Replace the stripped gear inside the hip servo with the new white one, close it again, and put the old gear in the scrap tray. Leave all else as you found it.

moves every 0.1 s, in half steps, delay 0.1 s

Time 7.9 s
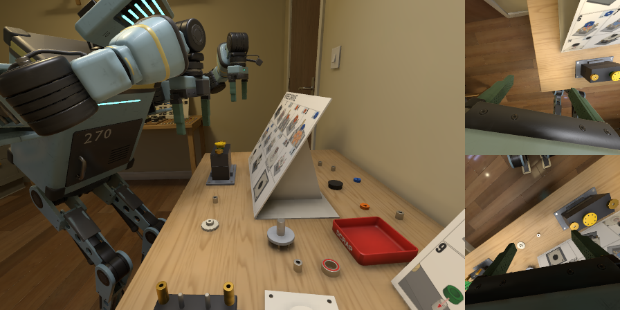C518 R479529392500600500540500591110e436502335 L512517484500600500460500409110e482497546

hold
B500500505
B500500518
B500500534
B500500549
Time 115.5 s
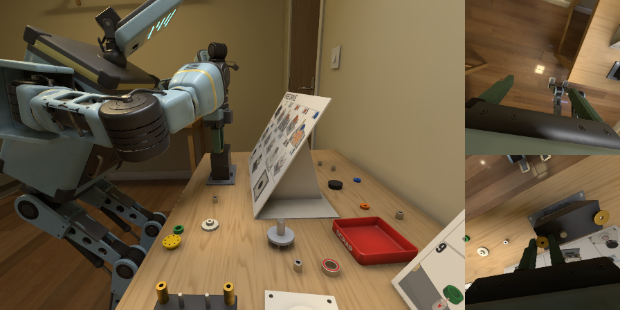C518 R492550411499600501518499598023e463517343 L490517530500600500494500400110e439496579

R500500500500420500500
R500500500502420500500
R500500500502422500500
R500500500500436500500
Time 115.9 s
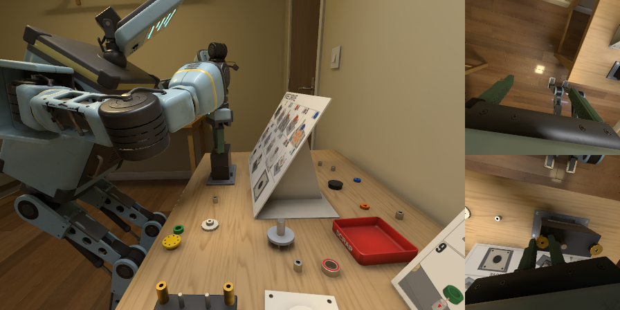C518 R492550411499600501459499591023e463517343 L490517530500600500494500400110e439496579

R500500500500468500500
hold
hold
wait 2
Re500492498
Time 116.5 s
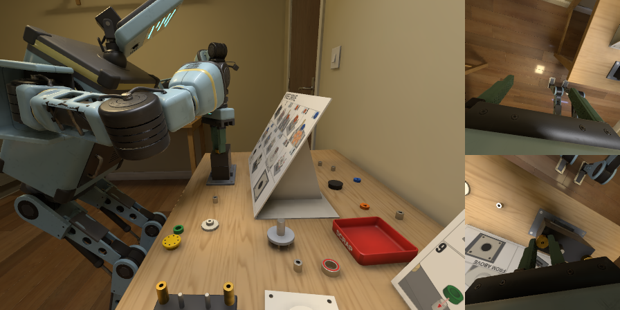C518 R492550411499600500440499580023e463517343 L490517530500600500494500400110e439496579

R500498500
Re499486496
hold
R500500500
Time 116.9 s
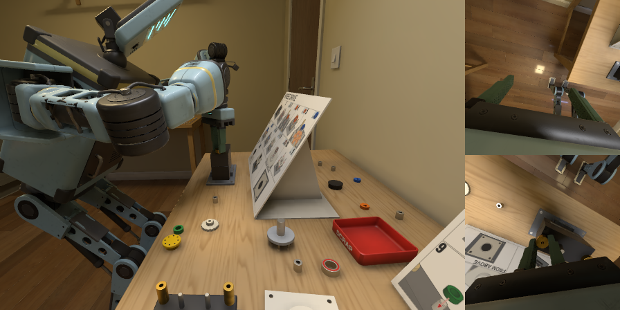C518 R492550411499600501441499580023e463515343 L490517530500600500494500400110e439496579

hold
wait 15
R500500500500500500514
hold
hold
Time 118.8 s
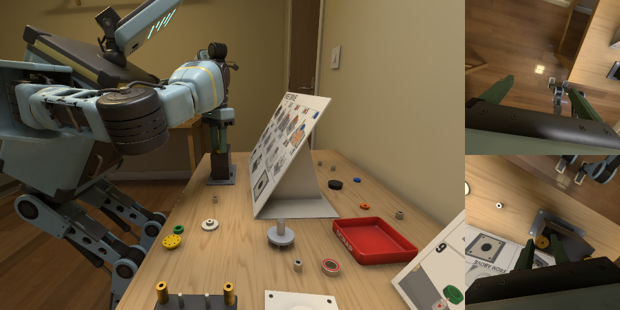C518 R492550411499600500441499580037e463514342 L490517530500600500494500400110e439496579

hold
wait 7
R500500500500512500500
R500500500500536500500
R500500500500554500500
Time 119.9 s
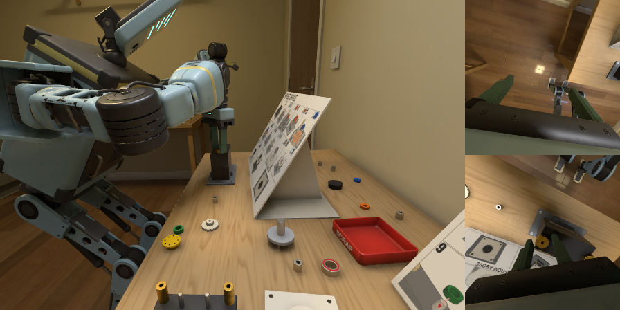C518 R492550411499600501447499585037e463514342 L490517530500600500494500400110e439496579

R500500500500560500500
R500500500500562502500
R498500500500562502500
R498500500498562500500
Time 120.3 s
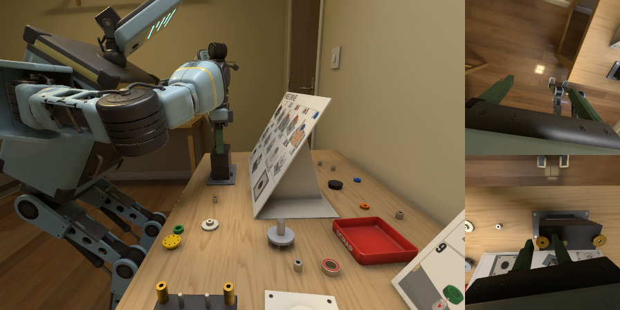C518 R492550411498600501489499599037e462515342 L490517530500600500494500400110e439496579

R500500500498562500500
R500500500500560500500
R500500500500560500500
R500500500500562500500
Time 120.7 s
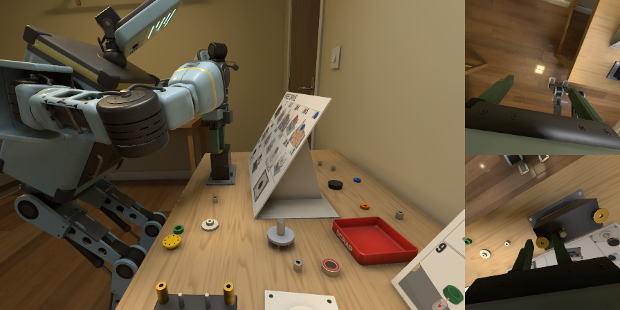C518 R492550411499600501540500592037e462515342 L490517530500600500494500400110e439496579

R502500500500562500500
R502500500500562500500
R500500500500562502500
R498500500500560502500
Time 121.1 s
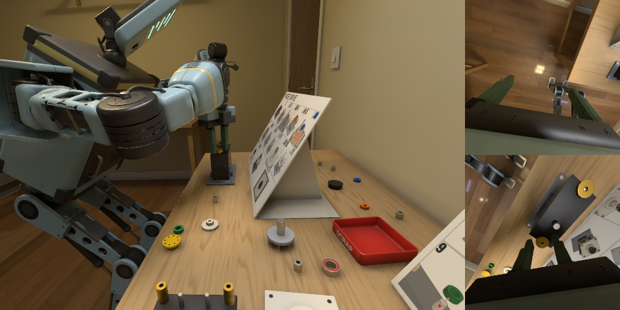C518 R492550411499600502577500563037e462516342 L490517530500600500494500400110e439496579

R500500500500560500500
R500500500498562500500
R500500500498562500500
R500500500500560500500
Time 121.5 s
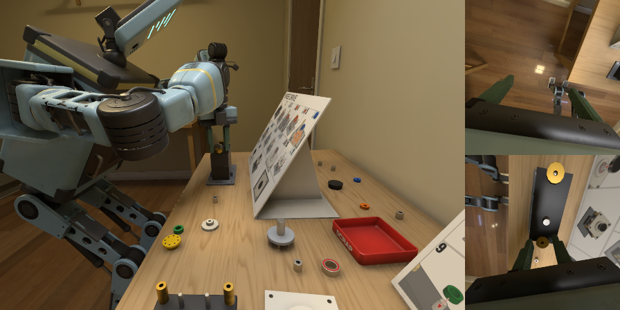C518 R492550411499600501596501528037e462517343 L490517530500600500494500400110e439496579

R500500500500560500500
R500500500500562500500
R500500500500562500500
R500500500500562502500
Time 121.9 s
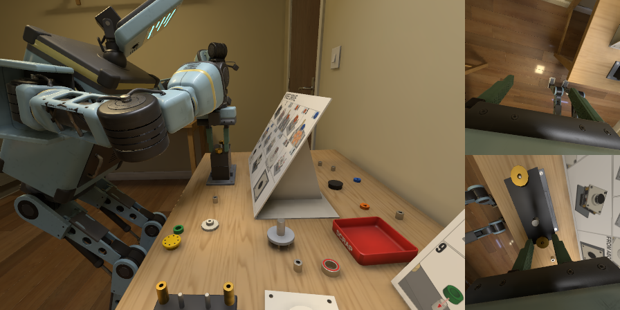C518 R492550411500600502597500476037e462517343 L490517530500600500494500400110e439496579

R500500500500562502500
R500500500500560500500
R500500500500560500500
R500500498500562500500
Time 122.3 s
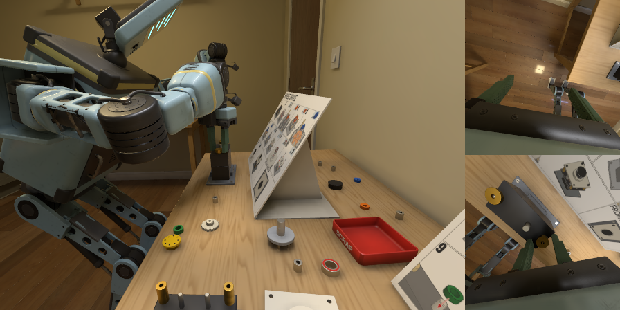C518 R492550411500600502580501440037e462518343 L490517530500600500494500400110e439496579

R502500500498550500500
R502500500498526500500
hold
hold
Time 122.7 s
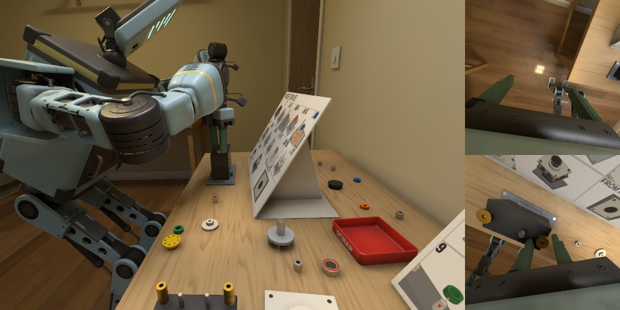C518 R493550411500600501559501419037e462518343 L490517530500600500494500400110e439496579

hold
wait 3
R498500500500500500494
hold
R500500500500500500494
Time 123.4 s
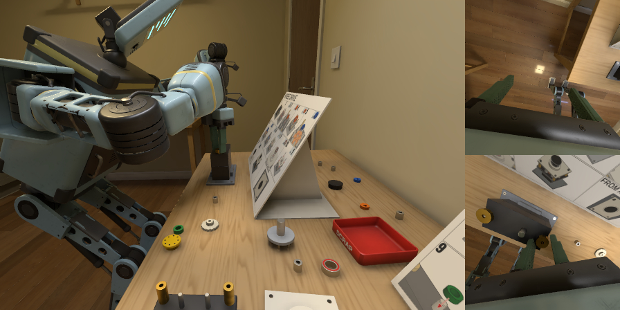C518 R492550411500600501559501419031e462518343 L490517530500600500494500400110e439496579

hold
R500500500500500500494
hold
hold
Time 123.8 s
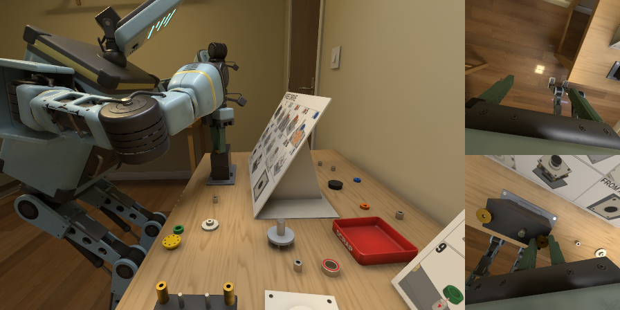C518 R492550411500600501559501419023e462518343 L490517530500600500494500400110e439496579

hold
R500500500500500500494
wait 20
R500500500500484500500
R500500500502454500500
R500500500502430500500
R500500500500422500500
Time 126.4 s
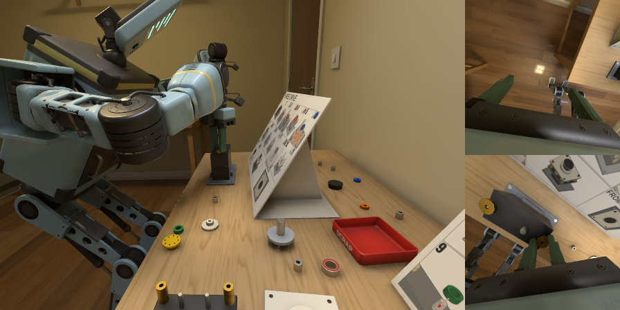C518 R492550411500600502581501441023e462518343 L490517530500600500494500400110e439496579

R500500500500420500500
R500500500502420500500
R500500500502422500500
R500500500500422498500
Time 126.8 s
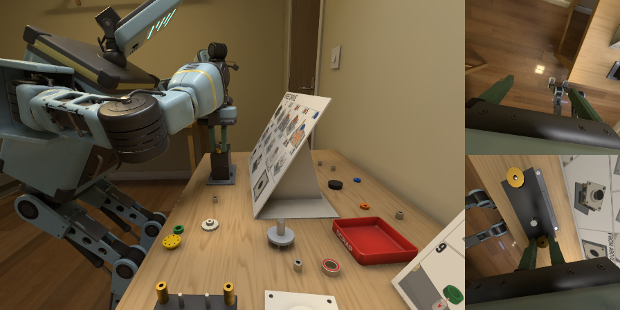C518 R492550411499600502599501489023e462518343 L490517530500600500494500400110e439496579

R500500500500420498500
R500500500502420500500
R500500500502420500500
R500500500502420500500
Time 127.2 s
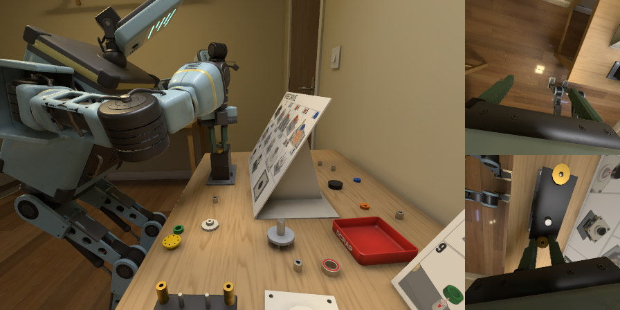C518 R492550411499600502584500554023e462517343 L490517530500600500494500400110e439496579

R500500500500422498500
R500500500500422498500
R500500500502420500500
R500500500502420500500
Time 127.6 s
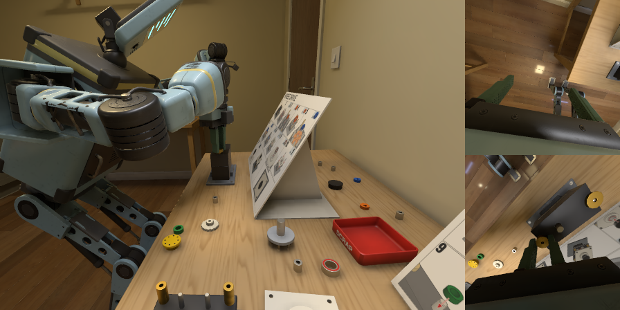C518 R492550411499600501547500588023e463517343 L490517530500600500494500400110e439496579

R500500500502420498500
R500500500502420498500
R500500500500422500500
R500500500500422500500
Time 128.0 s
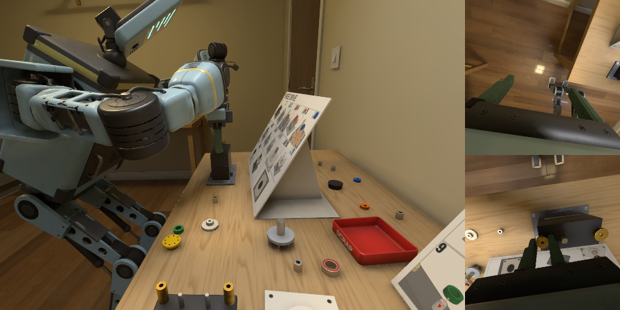C518 R492550411499600501488499599023e463516343 L490517530500600500494500400110e439496579

R500500500502420500500
R500500500500436500500
R500500500500468500500
R500500500500490500500
